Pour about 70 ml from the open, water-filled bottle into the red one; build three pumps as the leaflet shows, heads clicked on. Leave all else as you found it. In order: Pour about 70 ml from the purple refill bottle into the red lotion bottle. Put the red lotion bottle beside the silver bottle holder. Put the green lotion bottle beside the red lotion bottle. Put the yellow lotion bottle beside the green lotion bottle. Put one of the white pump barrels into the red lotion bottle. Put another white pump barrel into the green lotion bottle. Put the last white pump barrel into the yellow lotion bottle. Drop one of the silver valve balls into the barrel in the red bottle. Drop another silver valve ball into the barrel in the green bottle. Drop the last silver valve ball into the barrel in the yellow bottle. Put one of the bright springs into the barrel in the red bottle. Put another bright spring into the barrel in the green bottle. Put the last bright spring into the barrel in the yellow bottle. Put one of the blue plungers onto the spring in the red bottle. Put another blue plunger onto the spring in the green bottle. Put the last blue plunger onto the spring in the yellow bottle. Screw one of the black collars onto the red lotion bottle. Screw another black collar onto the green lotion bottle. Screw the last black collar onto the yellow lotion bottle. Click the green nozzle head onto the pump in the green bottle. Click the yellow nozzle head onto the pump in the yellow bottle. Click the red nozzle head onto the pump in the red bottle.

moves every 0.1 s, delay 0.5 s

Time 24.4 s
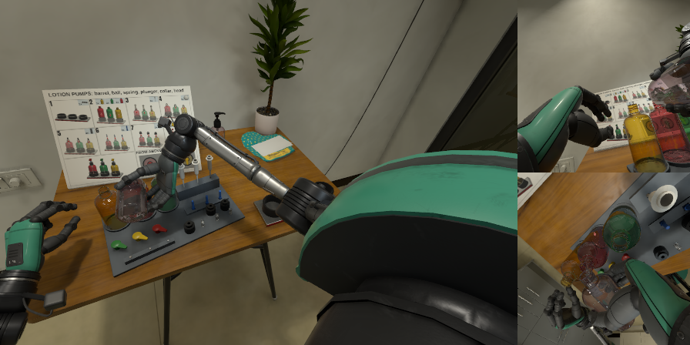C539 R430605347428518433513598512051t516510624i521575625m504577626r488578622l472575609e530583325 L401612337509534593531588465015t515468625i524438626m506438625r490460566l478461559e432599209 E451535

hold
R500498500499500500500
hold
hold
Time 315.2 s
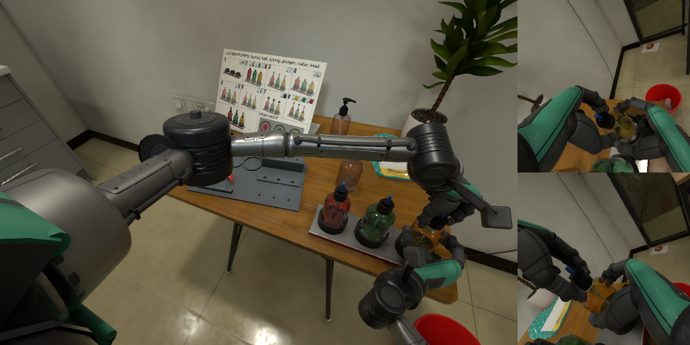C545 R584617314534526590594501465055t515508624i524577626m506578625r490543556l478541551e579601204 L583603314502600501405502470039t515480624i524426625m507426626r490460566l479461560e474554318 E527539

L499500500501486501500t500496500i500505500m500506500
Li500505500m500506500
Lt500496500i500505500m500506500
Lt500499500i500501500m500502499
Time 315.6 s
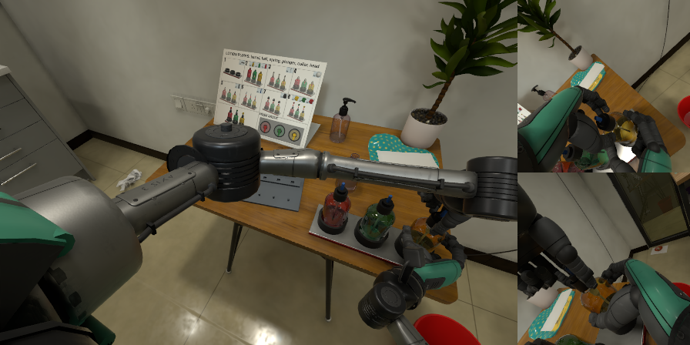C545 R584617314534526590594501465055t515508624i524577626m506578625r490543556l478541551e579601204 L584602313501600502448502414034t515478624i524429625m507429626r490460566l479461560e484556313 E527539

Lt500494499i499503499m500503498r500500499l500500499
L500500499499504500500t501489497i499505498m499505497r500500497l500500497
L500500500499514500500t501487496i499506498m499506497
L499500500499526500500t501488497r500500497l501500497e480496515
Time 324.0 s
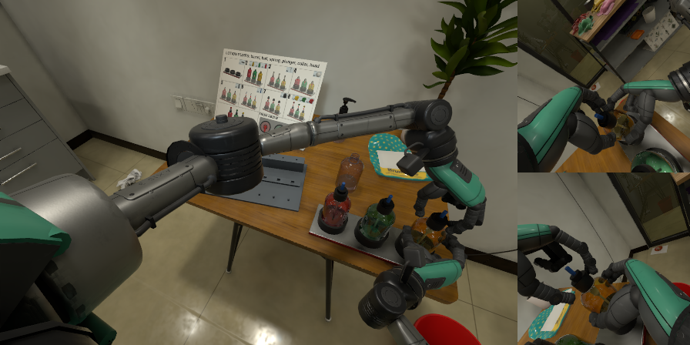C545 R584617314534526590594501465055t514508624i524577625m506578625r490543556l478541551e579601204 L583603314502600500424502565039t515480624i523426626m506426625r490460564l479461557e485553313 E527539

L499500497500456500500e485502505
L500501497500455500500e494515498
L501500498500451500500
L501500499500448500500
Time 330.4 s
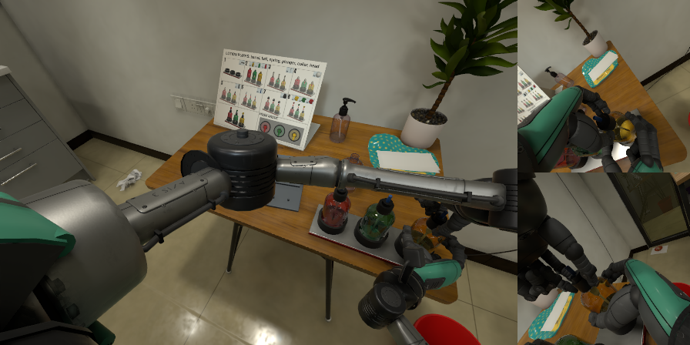C545 R584617314534526590594501465054t515508624i524577625m506578625r490543556l478541551e579601204 L584603313500600502465502407028t515475624i524433625m507431625r490460566l478461559e490556309 E527539

L499500500500521500500t501497499i500502499m500501499e483496513
Rt500514500m500493499 L499500500499533500500t500492499i500505499m499502499r500500499l500500499
L499501500499542500500t500491498m499502498r500500497l501500497
L498500501499546500500i500505499
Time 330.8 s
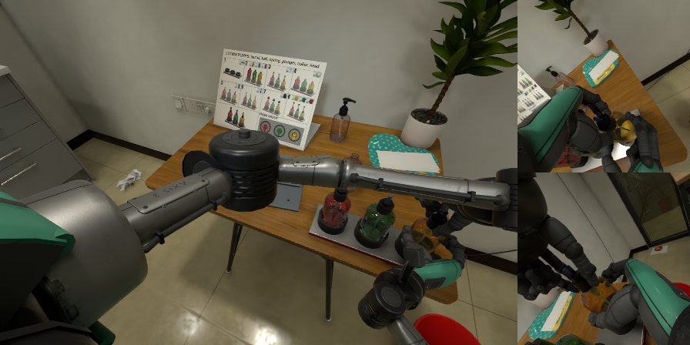C545 R584617314534526590594501465054t515508624i524577625m506578625r490543556l478541551e579601204 L584603313500600502465502407026t515477624i524435626m507436626r490460566l478461559e491556308 E527539

L498500501499547499500t499491498m500504498r500500497e474495514
L499500501499546499500t499491498i499507498m500505498r500500497l500500498
L499499501499546499500t499490498l500500498
L500499502499545499500t499489498i498508498m500506498r500500497l500499498
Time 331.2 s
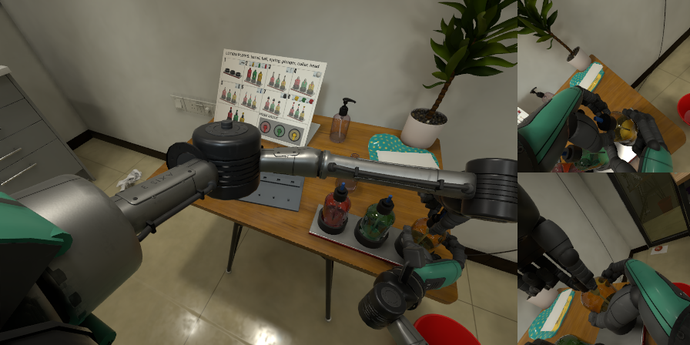C545 R584617314534526590594501465054t515508624i524577625m506578625r490543556l478541551e579601204 L584603313500600502434502425023t516475624i524435625m506437625r490460565l478461559e485555313 E527539

L500499502499542499500r500500497l501499498e507500497
L500499501499535499500i499508498l500499498
L500499501499526500500
L499500500499514500500r500499498l500499498
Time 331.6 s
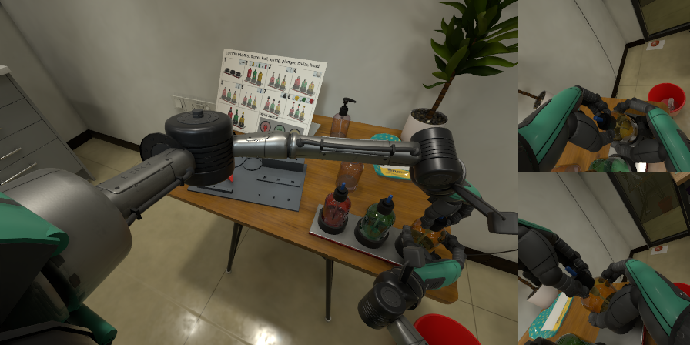C545 R584617314534526590594501465055t515508624i524577625m507578625r490543556l478541551e579601204 L583603313501600502402502481022t515474624i524435625m506437625r490460561l479461555e475553318 E527539

L499499500500505500500
hold
Lr499499499
L500499500500502500500
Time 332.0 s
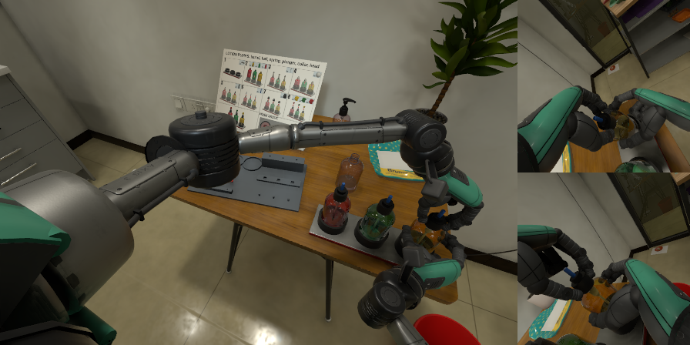C545 R584617314534526590594501465055t514508624i524576625m507578625r490543556l478541551e579601204 L584604314503600500407502536022t515473624i524435626m506437625r490460558l479459553e476554317 E527539

L500499501500511500500
L500499501500519500500r500498499
L500500501500523500500
L500499500500522500500
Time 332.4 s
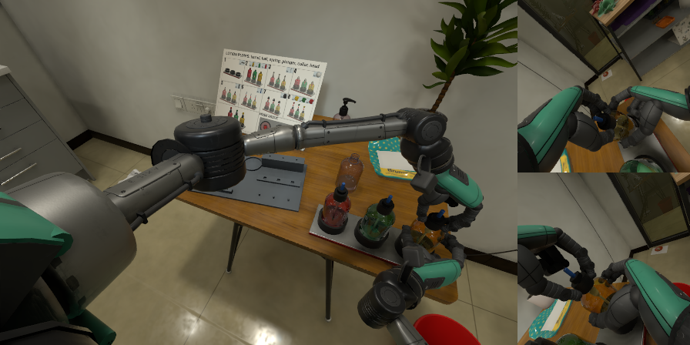C545 R584617314534526590594501465055t514508624i524576625m507578625r490543556l478541551e579601204 L583604314503600500410502543022t515473624i524435626m506437625r491459557l479459551e478554316 E527539

L499499500500514501500
Rt502516499 Lt499492498m500505498
Lt499493498i498507498m500504498
L499499501500500500500t499492498i498508498m500505498
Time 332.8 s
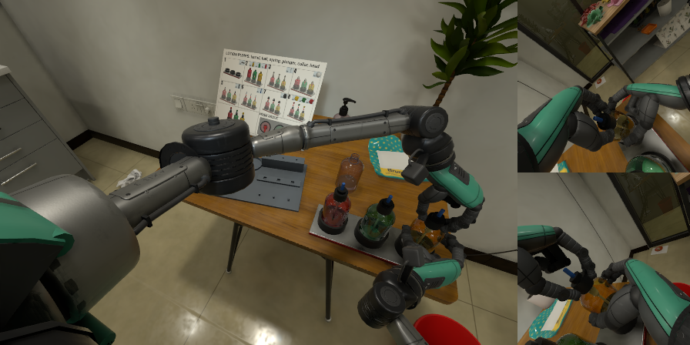C545 R584617314534526590594501465055t514507625i524576625m507578625r490543556l478541551e579601204 L584604314503600500419503559022t515473624i524435626m506437625r490458556l478458551e482555315 E527539

Lt499490498m500506498
L500499500t500490497i499509497
Lt500493498i499506498m500504498
Lt500498500i500502500m500501500
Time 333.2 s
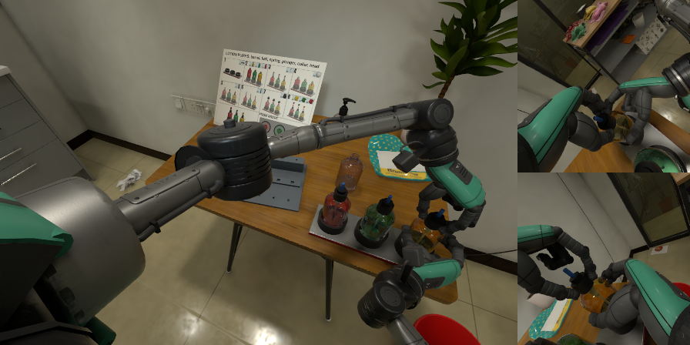C545 R584617314534526590594501465055t515507624i524576625m507578625r490543556l478541551e578601204 L583604314502600499430502572022t515473624i524435626m506437625r490457556l479458551e488554311 E527539

Lt500501500i500499500m500499500
Lt500502500i500499500m500499500
Lt500502500i500498500m500498500
Lt500503500i499498500m500498499
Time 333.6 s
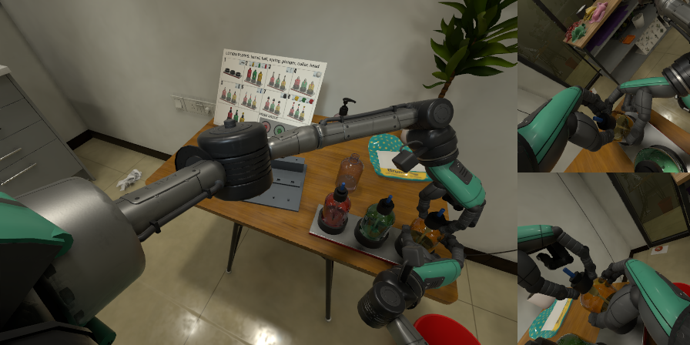C545 R584617314534526590594501465055t515507625i524576625m507578625r490543556l478541551e578601204 L584604314503600499430503572022t514474624i524435625m506437625r490457556l479458551e488554311 E527539

Lt500506500i499494499m500492499r500501502l500501502
Lt500505500i499493499m500491499r500502504l500501503
L500499500t500503500i500494499m500494500r500501503
Li501499500m500499500r500501506l501501505
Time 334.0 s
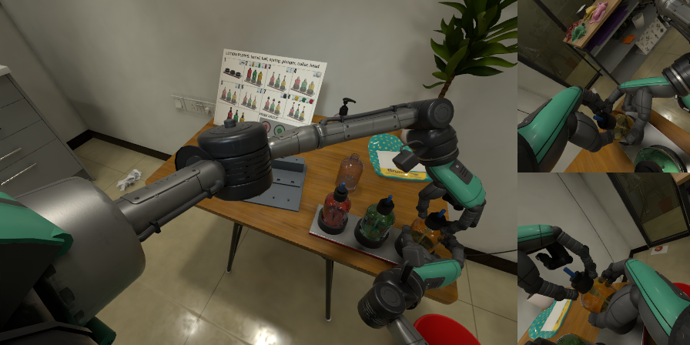C545 R584617314534526590594501465054t515508624i524576625m507578625r490543556l478541551e579601204 L584604314502600499430502572027t514475624i524432626m506434626r490457556l479458551e488554311 E527539

Lt501500500
Ll500500503
L500500500500498500500i500501500r500500502l500500502
L500500499500489500500r500500502e487500508
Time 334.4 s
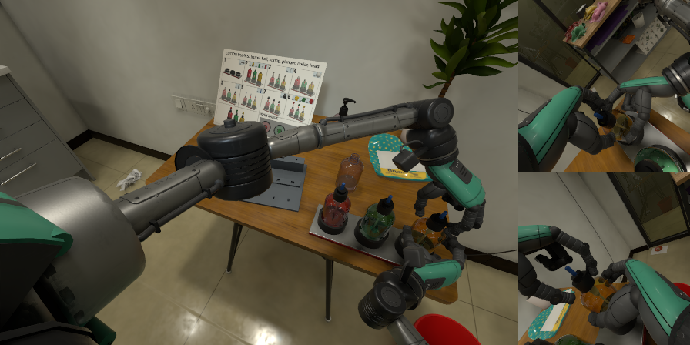C545 R584617314534526590594501465054t515508624i524577625m507578625r490543556l478541551e579601204 L583604314502600499430502572040t514480624i523426625m506426625r490459558l478459553e488554311 E527539

L499501500500478500500
L498501500500467500500r500500502l500501501
L498500499500459500500
L499500497500455500500e476502510
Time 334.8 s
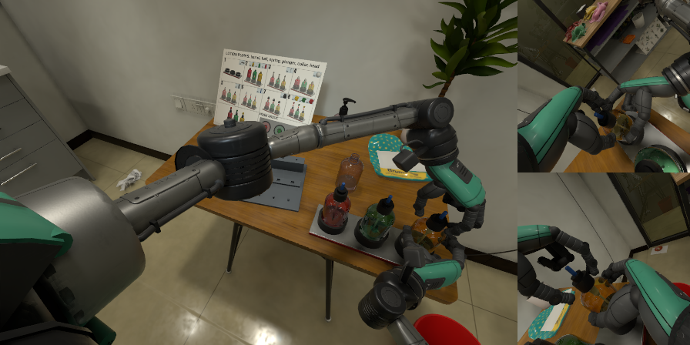C545 R584617314534526590594501465054t515508624i524577625m507578625r490543556l478541551e579601204 L584603314502600499430502571040t515481624i524426625m506426625r490459564l479460558e488554311 E527539

L500499497500455500500t500498500i500502500m500502500e486506504
L501500498500461500500t500496500i500505500m500505500
L501500499500470500500t500496500
L501500500500483500500t500496500i500505500m500505500
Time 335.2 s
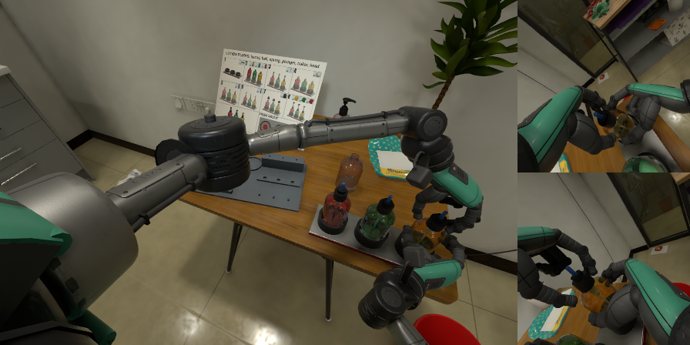C545 R584617314534526590594501465054t515508624i524577625m507578625r490543556l478541551e579601204 L583604314502600500409502542039t515481624i524426625m506426625r490459566l478461559e480554315 E527539

Lt500497500i500505500m500505500
L500500500500499500500t500497500i500505500m500505500
Lt500497500i499500500m500505500
Lt500496500i500499500m500505500
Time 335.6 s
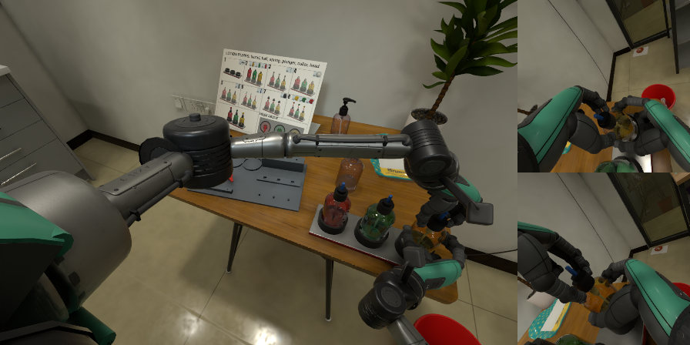C545 R584617314534526590594501465054t515508624i524577625m507578625r490543556l478541551e579601204 L583603314502600502401502485034t515478624i524429625m506429625r490459566l478461560e473555318 E527539

L499500500500501500500t500501500m500505500
Rt500515499m499492498 L499500500500508500500t500497499i500504499m500501499r500500499
L500500500500516500500t500492498i499506499m500503498r500500497l501499498
L500500500500520500500m500502498
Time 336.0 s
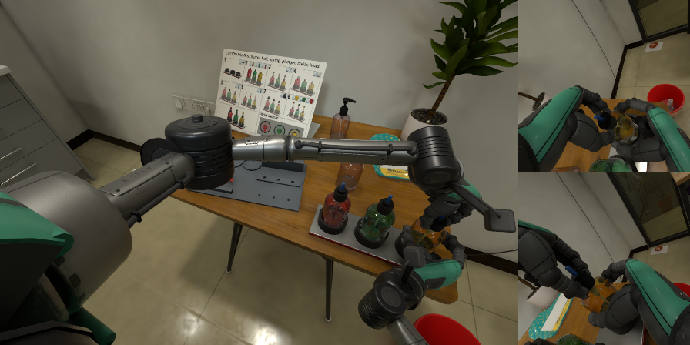C545 R584617314534526590594501465054t515508624i524577625m507578625r490543556l478541551e579601204 L584603314502600502403502475026t515475624i524433626m506435625r490459566l478461560e474555318 E527539

L500499501500520500500m500503499r500500497l501499497
L500499500500514500500i500506499r500500497
Lt498491498i500507498m500503499r500500497l500500498
Lt497490498i499508498m500504499r500500497l500500498
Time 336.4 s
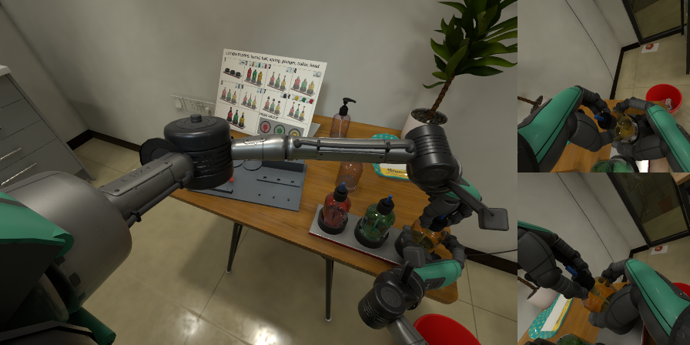C545 R584617314534526590594501465054t515508624i524577625m506578625r490543556l478541551e579601204 L583604314502600502402502483024t516474624i524433625m506437625r490459566l478461559e474555318 E527539

Lt497489497m500504498r500500497l500500498
Ll500499498
Lt496489497r500499497l500499498
L499500500
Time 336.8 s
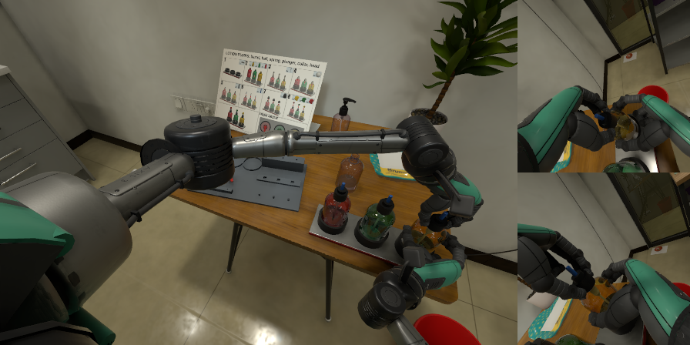C545 R584617314534526590593501464054t515508624i524577625m506578625r490543556l478541551e579601204 L584604314502600502400502506022t518473624i524433626m506438625r490459562l479460556e474555318 E527539

Ll500499498
Lr499499499
hold
Rt499515499m500493498
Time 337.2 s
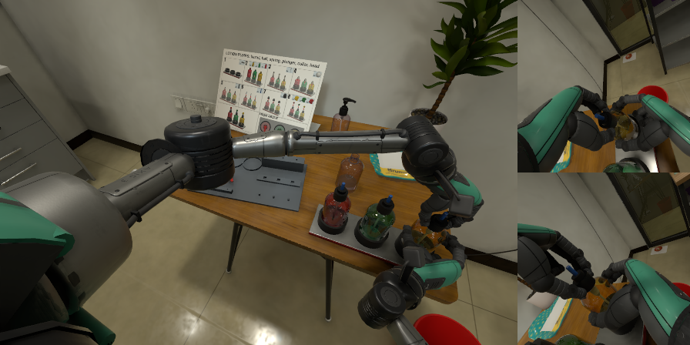C545 R584617314534526590593501464054t515508624i524577625m506578625r490543556l478541551e579601204 L584604314502600501400502506022t517472624i524433626m506438625r490459559l479460553e474555318 E527539

hold
L499500500500504500500
L499500500500509500500
L500500500500516500500
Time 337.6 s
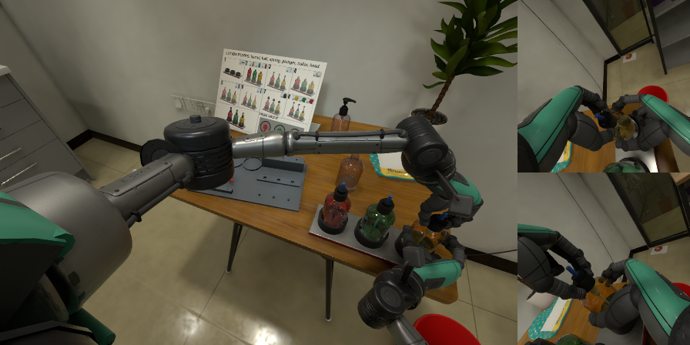C545 R584617314534526590593501464054t515508624i524577625m506578625r490543556l478541551e579601204 L583604314502600501400502506022t517472624i524433626m506438625r490458557l478458551e474555318 E527539

L500500500500524500500
L500499500499526500500
L500500500499522500500
L500500500500515500500t498492498i500510497m500501500r500499499
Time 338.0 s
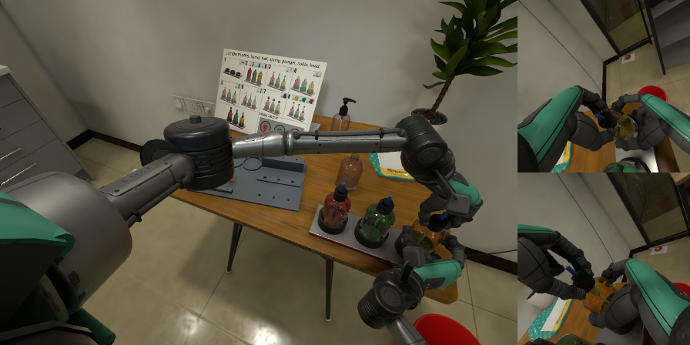C545 R584617314534526590593501464054t515508624i524577625m506578625r490543556l478541551e579601204 L583604314502600501400502509021t516472624i524433626m506438624r490458557l478458551e474556318 E527539

hold
L499500500500502500500
Li499509498m500501499
hold
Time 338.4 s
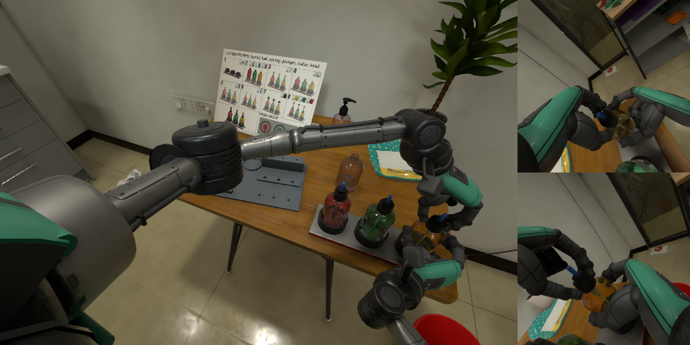C545 R584617314534526590593501464054t515508624i524576625m506578625r490543556l478541551e579601204 L583603314502600500408502539018t514470623i523433626m506440624r490458557l478458551e477557316 E527539

Lt500496499i500505499
Lt500499500i500501500m500499501
Lt500501500i500499500m500498501
Lt500502500i500499500m500498501
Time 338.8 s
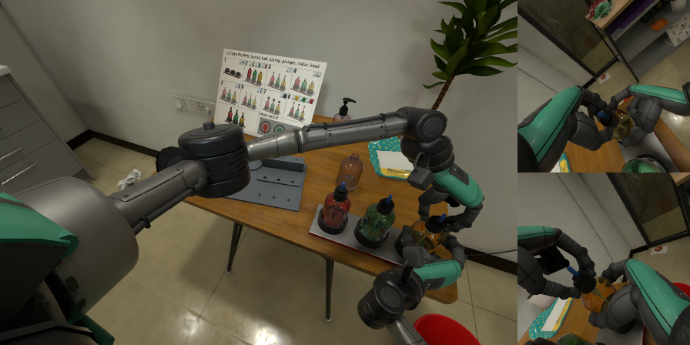C545 R584617314534526590593501465054t515508624i524576625m506577624r490543556l478541551e579601204 L584603314503600500412503548018t514470623i524433625m506441624r490457556l478458551e480557315 E527539

Lt500503500i500499499m500497500
Lt500503500i500498499m500497500
Lt500508501i500493500m500487501r500501502l500501501
Lt501507501i500493500m500485501r500502506l500501503
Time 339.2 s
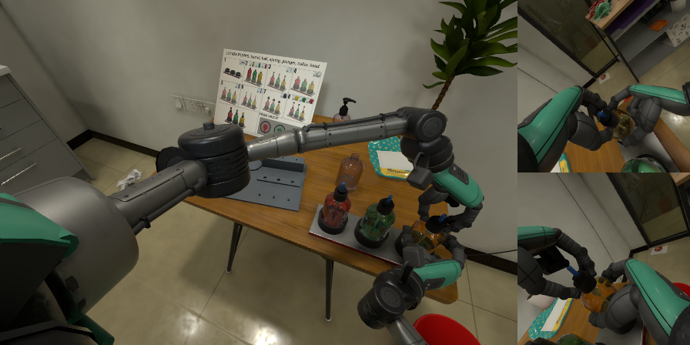C545 R584617314534526590593501465054t515508624i524576625m506577624r490543556l478541551e579601204 L583603314503600500412503548018t514470623i524432626m506441623r490457556l478458551e480557315 E527539

Li500496500m500488501r500501505l500501503
Li500501500m500497501r500501503l501502505
Rt499508500i500498500m500496500 Lt500501500r500500502l501501504
Rt500501500i500499500m500499500 Lt500501500m500502500r500500502l500500503
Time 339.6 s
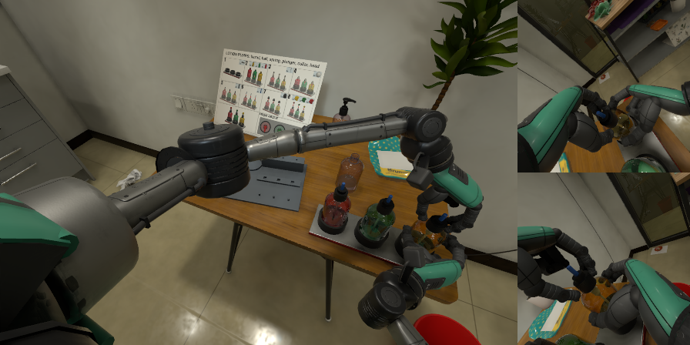C545 R584617314534526590594501465054t515508624i524576625m506578625r490543556l478541551e579601204 L583604314503600500412503548025t514473624i524429625m506437624r490457556l478458551e480557315 E527539

Rt500499500i500501500m500501500 Lr500500502l500500502
Rt500499500i500502500m500501500 Lr500500502l500500502
Rt500498500i500502500m500502500 Lr500500502
Rt500498500i500503500m500503500 Lr500500502l501500501
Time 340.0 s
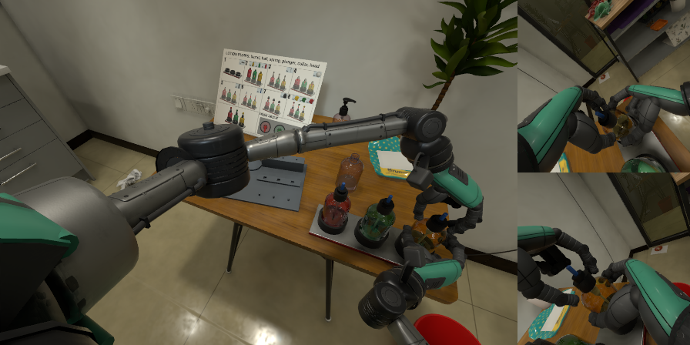C545 R584617314534526590594501465054t515508624i524576625m506578625r490543556l478541551e579601204 L583604314503600500412502548040t515480625i524424625m506424625r490459561l478461556e479557315 E527539

Rt500493500i500511500m500510500r500498502l500499502
Rt500493500i500513500m500511500r500499504l500499503 Lr500501501
Rt500497500m500509500r500499503
Rt500501500i499504500r500499506l501498503
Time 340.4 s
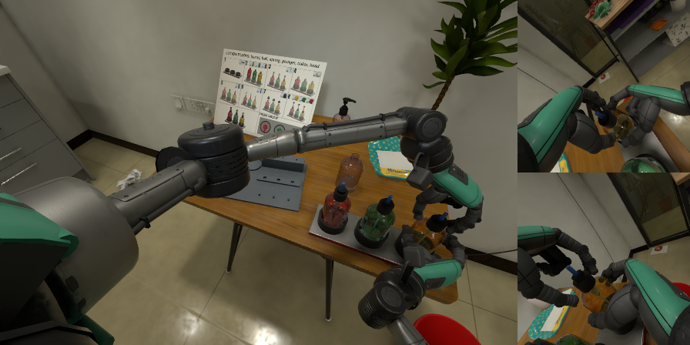C545 R584617314534526590594501465058t515506624i524578625m506579625r490543556l478541551e579601204 L583604314503600500412502548040t515480624i524425625m506426625r490459564l478461559e479557315 E527539

Rr500499505l501498503
Rr500500504l501499503
R498499494r500500502
R494499483r500500502l500500502
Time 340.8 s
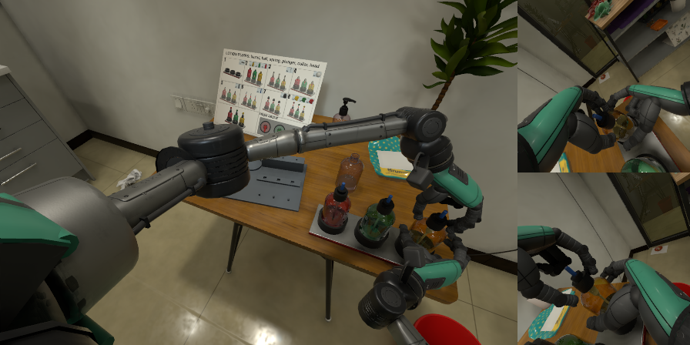C545 R584617314534526590594501465076t515500624i524590626m506590625r490541559l478540554e579601204 L583604314503600500412502548040t515480624i524425625m506426625r490460566l479461560e479557315 E527539

R489500472
R485500465
R484501466501498499500t500505500i500496500m500495500l500500501
R485502474501494499500t500510500i500490500m500489500e509493478
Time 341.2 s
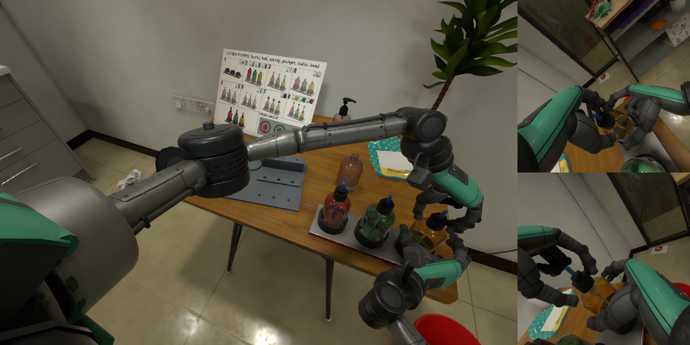C545 R584617314534526590594501465076t515501624i523592626m506592625r490540564l479539557e579601204 L583604314503600500412502548040t515480624i524425625m506426625r490460566l479461560e479557315 E527539

R488502484502490500500t500512500i500489500m500488500e515489481 Le500496501
R490502490503485500500t500511500i500489500m500488500e520485482
R490503492503482500500t500510500i500488500m500488500e522481481
R490504493502481500500t500509500i500488500m500488500e523480484
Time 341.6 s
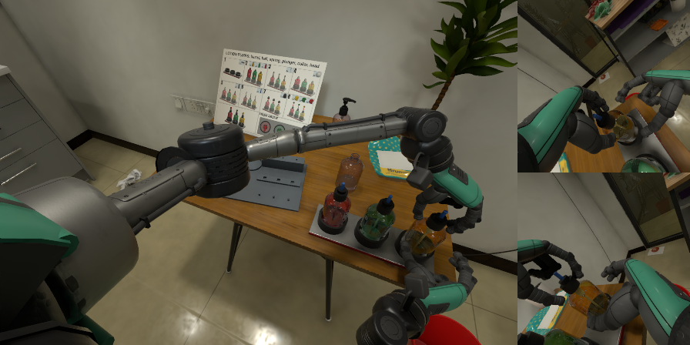C545 R580617304534526590594501465076t515501624i523592626m506592625r490540566l478539559e579600196 L583604314503600500412503548040t515480624i524425625m506426625r490460566l479461560e479557315 E527539

R489503494502481500500t500509500i500487500m500488500
R488504494503481501500t500510500i500494500m500495500
R488504495503481501500t500510500i500494500m500495500
R488504495503481500500t500502499i500497499
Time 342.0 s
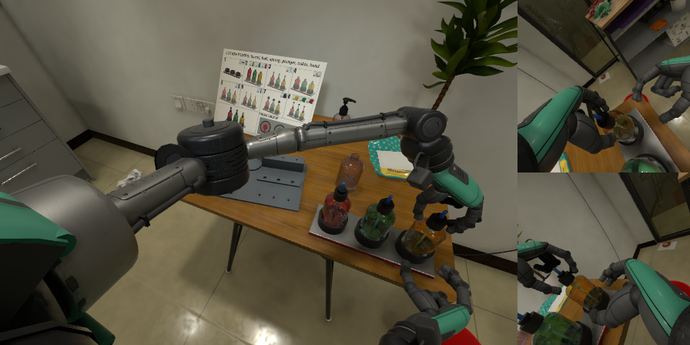C545 R573618295518523596598501481048t515515625i523579626m506577625r490540566l478539560e584596187 L583603314503600500412503548040t515480624i524425625m506426625r490460566l479461560e479556315 E527539

R488503496502480500500t500505499i500493499m500494499r500500498l501501498
R488504496502480500500t500502500i500498500m500498500r501500500l501500500
R489503496503481500500t500504500i500499500m500499500r500500499
R489504496503482500500t500499500i500501500m500501500r500500501l500500501
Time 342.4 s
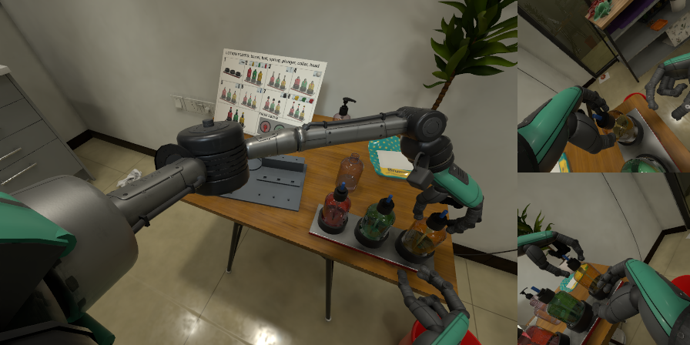C545 R568619293492519598600502508024t515526625i523566626m506565625r490540566l478539560e593588181 L583603314503600500412502548040t515480624i524425625m506426625r490460566l479461560e479556315 E527539

R491503497502485500500t499500500i500501500m500501500
R495501498
R499500499500497500500
hold
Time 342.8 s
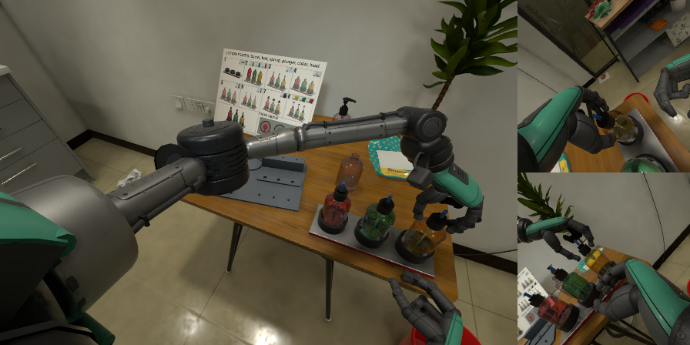C545 R561620291465516592594501535015t516531624i524561625m506561625r491540565l479539559e599580179 L583603314503600500412502548040t515480624i524425625m506426625r490460566l479461560e479556315 E527539

hold
Le501504498
L500500499e502513494
Le504521490
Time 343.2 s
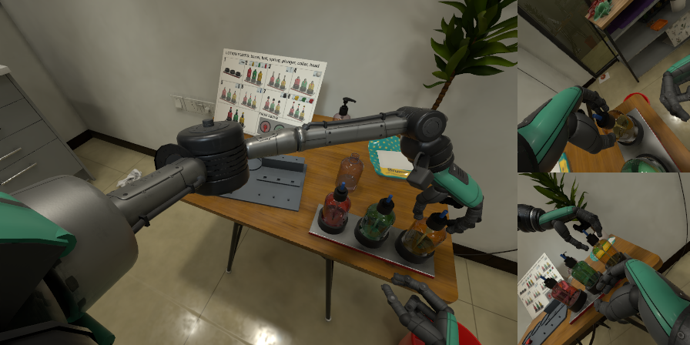C545 R558621290450513586587500550015t515531624i524562625m506562625r490540566l479539560e603576178 L583603314503600500412502548040t515480624i524425625m506426625r490460566l479461560e479556315 E527539

L500500499500501500500e506524487
L500500499e507523485
Le508521484
L500500499e509520483
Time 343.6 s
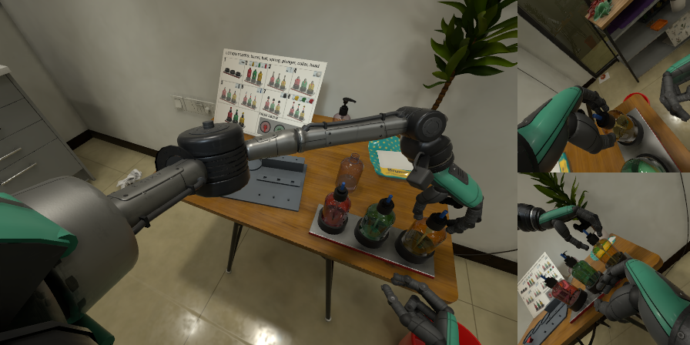C545 R558621290450514585586500551015t515532624i523562625m506562625r490540566l479539560e603576178 L583603314503600500412502548040t515480624i524425625m506426625r490460566l479461560e479557315 E527539

Le509517484
hold
hold
L500499500501500501500
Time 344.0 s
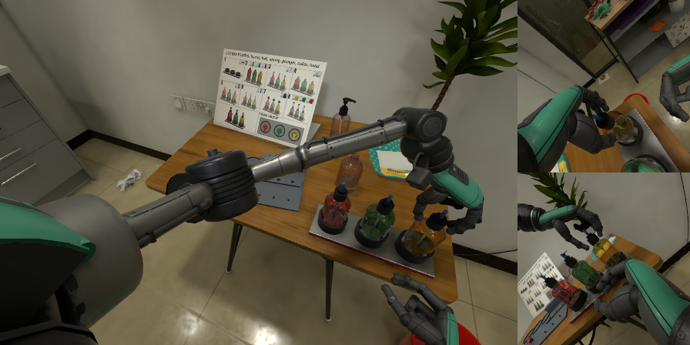C545 R558621290450514585586500551015t515532624i523562625m506562625r490540566l479539560e603576178 L583604314503600499412503548040t515480624i524425625m506426625r490460566l479461560e481566310 E527539

hold
hold
L500487500t500499500i500501500e498493506
L500474500t501495499i500503499m500502499r500500499e498486510
